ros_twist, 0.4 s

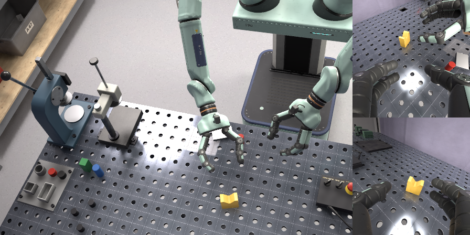R 891 -85 129, 76 50 -42, 59 -80 12, 85, tips 0 -55 177, 15 53 178, -15 53 178. L 786 82 151, 57 -49 -66, -65 -76 0, 56, tips 0 40 177, 15 -38 178, -15 -38 178. Camera 1543 216 1492, -48 -32 -82, -32 93 -17

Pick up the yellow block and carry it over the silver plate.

right_twist: {linear: {x: 0.100, y: 0.050, z: -0.044}, angular: {x: 0.22, y: 0.04, z: -0.53}}
right_gripper: {position: 0.086}
right_thumb: {thumb_x: 0.000, thumb_y: 0.000, thumb_z: 0.000}
right_index: {index_x: 0.000, index_y: 0.000, index_z: 0.000}
right_middle: {middle_x: 0.000, middle_y: 0.000, middle_z: 0.000}
left_twist: {linear: {x: -0.021, y: 0.014, z: 0.013}, angular: {x: 0.06, y: 0.06, z: 0.07}}
left_gripper: {position: 0.056}
left_thumb: {thumb_x: 0.000, thumb_y: 0.000, thumb_z: 0.000}
left_index: {index_x: 0.000, index_y: 0.000, index_z: 0.000}
left_middle: {middle_x: 0.000, middle_y: 0.000, middle_z: 0.000}
